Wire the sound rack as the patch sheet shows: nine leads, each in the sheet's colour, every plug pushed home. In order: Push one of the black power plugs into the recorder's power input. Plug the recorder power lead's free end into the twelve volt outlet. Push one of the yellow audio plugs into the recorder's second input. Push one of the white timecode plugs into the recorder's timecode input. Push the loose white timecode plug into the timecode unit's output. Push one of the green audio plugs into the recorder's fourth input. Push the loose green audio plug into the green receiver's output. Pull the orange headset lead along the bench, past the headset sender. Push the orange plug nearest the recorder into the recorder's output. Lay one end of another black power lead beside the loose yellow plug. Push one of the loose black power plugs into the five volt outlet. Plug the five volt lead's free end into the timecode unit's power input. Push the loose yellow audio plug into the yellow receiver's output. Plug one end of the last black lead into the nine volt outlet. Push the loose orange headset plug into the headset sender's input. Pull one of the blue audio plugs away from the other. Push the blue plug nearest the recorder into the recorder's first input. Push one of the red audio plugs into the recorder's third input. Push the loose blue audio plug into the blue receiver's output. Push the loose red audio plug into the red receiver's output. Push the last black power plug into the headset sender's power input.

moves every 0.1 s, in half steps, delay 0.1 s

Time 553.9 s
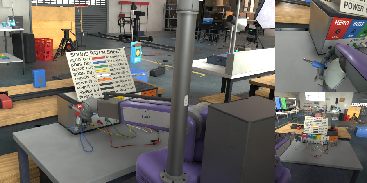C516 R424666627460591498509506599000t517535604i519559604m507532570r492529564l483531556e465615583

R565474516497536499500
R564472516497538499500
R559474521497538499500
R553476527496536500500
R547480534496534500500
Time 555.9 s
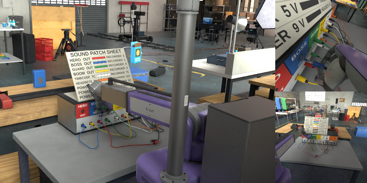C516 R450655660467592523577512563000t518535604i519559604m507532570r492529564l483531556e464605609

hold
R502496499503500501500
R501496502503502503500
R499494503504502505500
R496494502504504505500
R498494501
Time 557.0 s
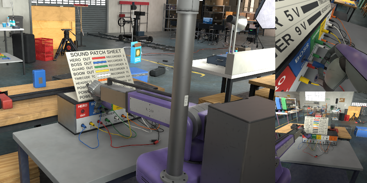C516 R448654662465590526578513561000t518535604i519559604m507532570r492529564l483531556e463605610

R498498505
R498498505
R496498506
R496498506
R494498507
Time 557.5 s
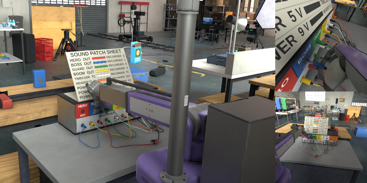C516 R447654663465590526578513561000t518535604i519559604m507532570r492529564l483531556e462605611

R492498508
R502498499
hold
hold
hold
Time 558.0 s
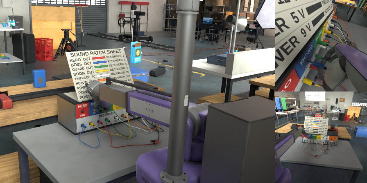C516 R447654664465590526578513561000t518535604i519559604m507532570r492529564l483531556e461605611

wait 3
R502498499t501513491i503486491m500500501l500500501
R501496502t501516488i504483488
R497496503t501518488i504482488
R496496506t501514491i503486491m500500499l501500500
R494498507t502515490i503485491
R495498509t502517488i503483489
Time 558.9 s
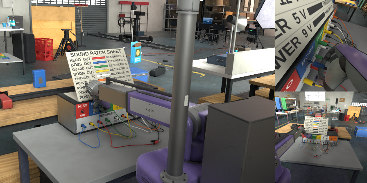C516 R446654665465590526578513561000t517536604i519559604m507532570r492529564l483531556e461605612

R495498509t503518487i504482487
R495496509
R493498509
R492498512i504482488
R490498513
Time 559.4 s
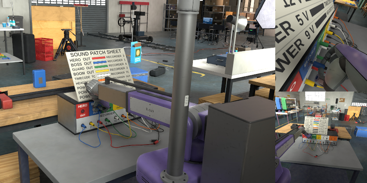C516 R445654666465590526578513561000t516536604i519559604m507532569r492529564l483531556e460605614

R491498515
R490498513
R490498513
R491498510
hold
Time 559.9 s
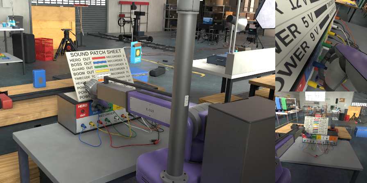C516 R444653668465590526578513561000t516536604i519559604m507532569r492529564l483531556e458605616

hold
R499500503
R500500500t503515492i503486492
R501500502t501505497i501495498
R501498502t499500500i500501500r500500499
Rt499499500r500501500
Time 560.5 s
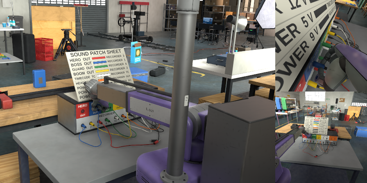C516 R444653667465590526578513561000t516536605i519560604m507532569r492529564l483531556e458605615

R501500502r499500500
Rt500499499i500500499r499500500
Rt500496500i499502500r500500499
Rt500493501i499506501m500500504r500500503l500499504
Rt501493501i499506501m500501506r500501506l500500508
Rt501498499i499503501m500503512l500500506
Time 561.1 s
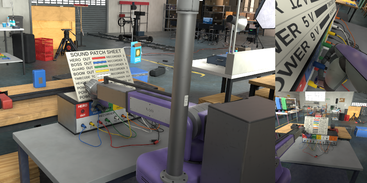C516 R444654668465590526578513561004t516529605i518565605m507532571r492529566l483530558e458605615

Rm499503512l500502509
Rt501502499i500499500r499501503
Rm500501505r499501503
Rm500501503r499501503l500501504
Rr500501503
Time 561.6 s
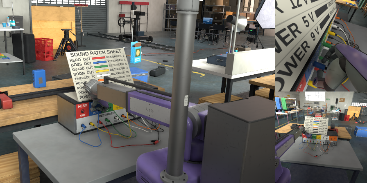C516 R444654668465590526578513561006t517529604i518566605m506535585r491531575l482532568e458605615

Rm500501502
R505494496m500501501r500500502l501501502
R509488490
R516482482
R523478477
R528480473
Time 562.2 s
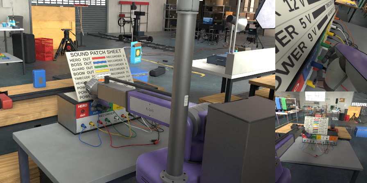C516 R446652665465590526578513561006t518530604i518566605m506536587r491531578l482532570e461603612

R531486471502504499500
R537490469502510499500
R544490466501518497500
R556492459502526495500
R572496450502530495500
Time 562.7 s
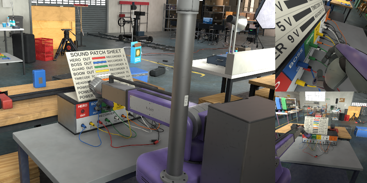C516 R455649658468590530583511554006t518530604i518566605m506536587r491531578l482532570e466601604

R579500445502534495500
R577506450502536495500
R571514457500536496500
R567518463500536496500
R565520468498536496500
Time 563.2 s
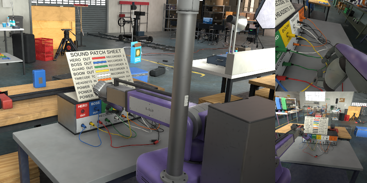C516 R473650646482590539596507529006t518530604i518566605m506536587r491531578l482532570e474604596

R563522473498536496500
R563526475498536496500
R563526475498538496500
R562524476498538496500
R562524478498536496500
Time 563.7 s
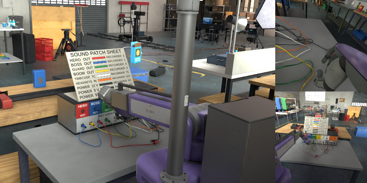C516 R489656639497591542600505498006t518530604i518566605m506536587r491531578l482532570e479609596

R564524477498536496500
R568524475498536496500
R568526475498536496500
R562528476498536496500
R558528482498534496500
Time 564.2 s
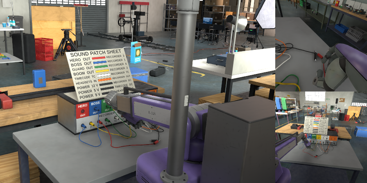C516 R506663633512591540594502467006t518530604i518566605m506536587r491531578l482532570e487616599

R557530486499530498500
R558536488499526498500
R561542489499524498500
R557542491500524500500
R548536495500522500500
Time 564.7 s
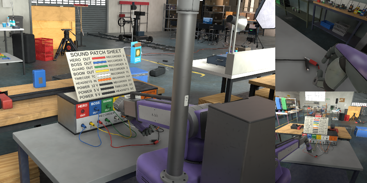C516 R520672630523590536584500445006t518530604i518566605m506536587r491531578l482532570e497624603

R536532498498516501500
R526530500
R515528500500504500500
R507526497
R504518498500500500500
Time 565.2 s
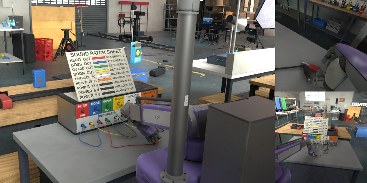C516 R528681629527590533578500437006t518530604i518566605m506536587r491531578l482532570e502631606

R502508499
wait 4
R500500500
hold
hold
hold
R504502498
R506504498
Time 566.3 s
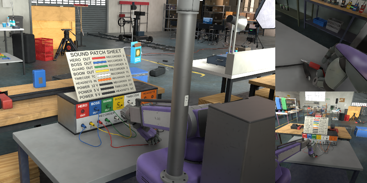C516 R528683629526591533578500437006t518530604i518566605m506536587r491531578l482532570e502632606

R508506499
R508508499
R506510499
R504510500
R503508501
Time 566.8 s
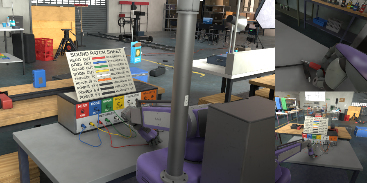C516 R529685629526591533578500437006t518530604i518566605m506536587r491531578l482532570e503634606

R503506503
R507504506
R509502507
R507502506
R503502503
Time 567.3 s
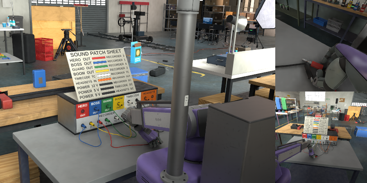C516 R530687630526591533578500437006t518530604i518566605m506536587r491531578l482532570e504635607

R502502499
hold
hold
hold
Rt500503500i500497500
Rt500505500i501496500
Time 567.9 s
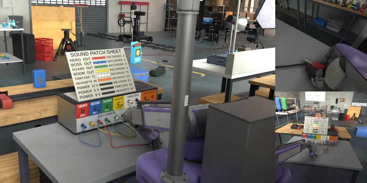C516 R530687631526591533578500437005t518530604i518565605m506536587r491531578l482532570e504635607

Ri501496500
Rt500503500i501495499
Rt500502500i500495499
Rt500498499i500499499
Rt500501498i500498498m500499497r500499496l501499498
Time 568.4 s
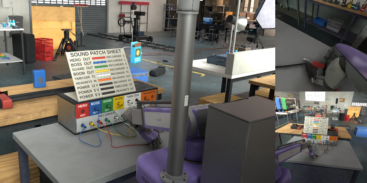C516 R530687631526591533578500437000t518533604i519560604m506536587r491531578l482532570e504635607

R500502500m500498496l501499496
Ri500498499m500498496r500499496
R502500499t500502500m500498496r500499496l501499496
R502500499m500499496r500499496l501500497
Rr500499496
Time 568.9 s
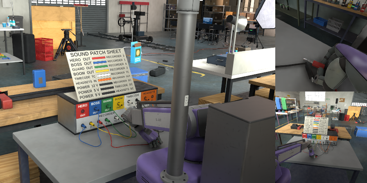C516 R530687631526591533578500437000t518534603i519560604m507534581r492530573l482531565e504635607

R502502499t499500500m500500498r500500497
hold
Rt499501499i500497499m500500498r500500498l501500500
R502500499m500499498r500500497l501500499
Rt500502499i501496499m500499497r500500496l501500498
Rm500499496l501500498
Rr500500496l501500498
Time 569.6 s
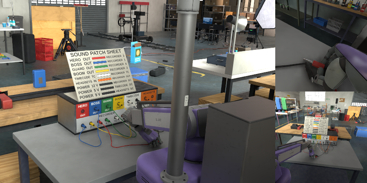C516 R530687630526591533578500437000t518535603i519560604m507533576r492530569l483531561e504635607

Rt499502499m500500497r500500496
Rl501500499
Ri500495498
Rt500506497i501492496
Rt500507496i502490495m500500499r499500498l501500500
Rm500500498r499500497l501500499
hold
